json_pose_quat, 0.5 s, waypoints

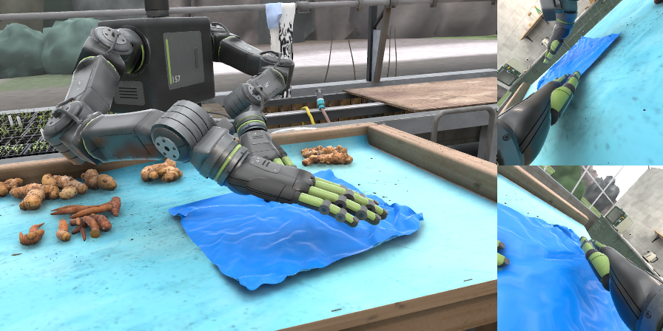R 640 -474 899, 30 7 -95, 92 25 31, 30, tips 55 104 74, 26 144 97, 4 153 102, -18 145 97, -40 123 85. L 481 -308 863, 17 -16 -97, -68 70 -24, 30, tips 55 -104 74, 27 -144 97, 4 -154 101, -18 -145 97, -40 -123 85. Camera 843 -971 1181, -48 82 -31, 87 49 -5
{"right": {"position": [0.640, -0.474, 0.899], "rotation": [0.098, 0.600, 0.785, 0.122], "gripper": 0.030, "thumb": [0.055, 0.104, 0.074], "index": [0.026, 0.144, 0.097], "middle": [0.004, 0.153, 0.102], "ring": [-0.018, 0.145, 0.097], "little": [-0.040, 0.123, 0.085]}, "left": {"position": [0.481, -0.308, 0.863], "rotation": [0.050, -0.374, 0.920, -0.109], "gripper": 0.030, "thumb": [0.055, -0.104, 0.074], "index": [0.027, -0.144, 0.097], "middle": [0.004, -0.154, 0.101], "ring": [-0.018, -0.145, 0.097], "little": [-0.040, -0.123, 0.085]}}

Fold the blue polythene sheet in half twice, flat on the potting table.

{"right": {"position": [0.640, -0.474, 0.898], "thumb": [0.055, 0.104, 0.075], "little": [-0.040, 0.123, 0.084]}, "left": {"position": [0.479, -0.308, 0.861], "rotation": [0.043, -0.371, 0.923, -0.096], "gripper": 0.015, "thumb": [0.055, -0.103, 0.075], "middle": [0.005, -0.141, 0.114], "ring": [-0.018, -0.144, 0.097], "little": [-0.039, -0.122, 0.086]}}
